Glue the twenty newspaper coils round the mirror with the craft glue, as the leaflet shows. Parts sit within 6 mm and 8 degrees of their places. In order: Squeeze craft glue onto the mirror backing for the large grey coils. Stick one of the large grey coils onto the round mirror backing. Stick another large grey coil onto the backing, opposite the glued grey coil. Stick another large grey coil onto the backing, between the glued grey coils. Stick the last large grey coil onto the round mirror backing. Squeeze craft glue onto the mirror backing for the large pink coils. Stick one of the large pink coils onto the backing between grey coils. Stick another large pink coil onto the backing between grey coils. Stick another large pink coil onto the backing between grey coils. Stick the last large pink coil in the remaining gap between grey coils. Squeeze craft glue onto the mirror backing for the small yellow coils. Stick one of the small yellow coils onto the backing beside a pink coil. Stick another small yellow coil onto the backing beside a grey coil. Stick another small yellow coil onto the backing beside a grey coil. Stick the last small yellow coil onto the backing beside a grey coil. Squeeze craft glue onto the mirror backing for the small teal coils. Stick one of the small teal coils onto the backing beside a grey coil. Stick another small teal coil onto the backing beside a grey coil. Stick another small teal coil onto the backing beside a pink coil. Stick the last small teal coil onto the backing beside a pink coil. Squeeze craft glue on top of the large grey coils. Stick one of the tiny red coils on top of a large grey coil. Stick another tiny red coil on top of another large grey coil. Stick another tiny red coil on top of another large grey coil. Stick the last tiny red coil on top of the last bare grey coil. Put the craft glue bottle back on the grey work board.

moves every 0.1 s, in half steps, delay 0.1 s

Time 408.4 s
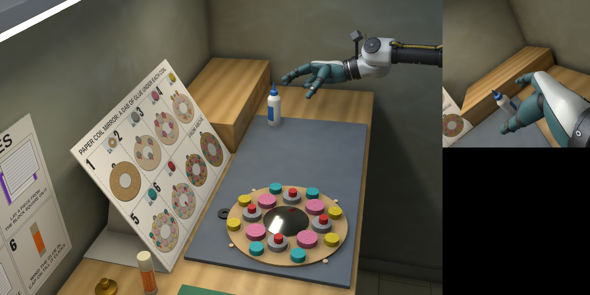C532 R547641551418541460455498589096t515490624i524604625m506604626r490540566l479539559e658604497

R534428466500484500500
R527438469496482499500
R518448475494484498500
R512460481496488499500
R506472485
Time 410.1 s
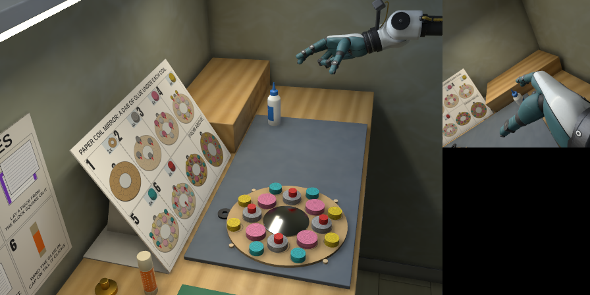C532 R556622543425540448443499582096t515488623i524606624m506606625r490540566l479539559e675592506

hold
hold
hold
hold
hold
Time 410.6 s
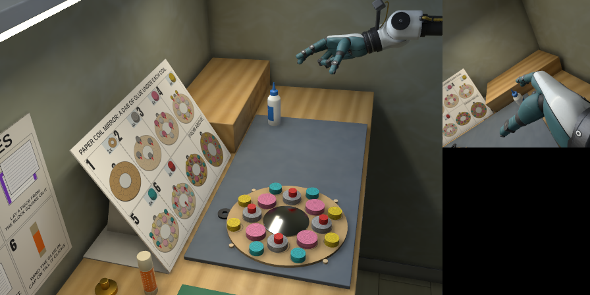C532 R556622543425540448443499582096t515488623i524606624m506606625r490540566l479539559e675592507

done
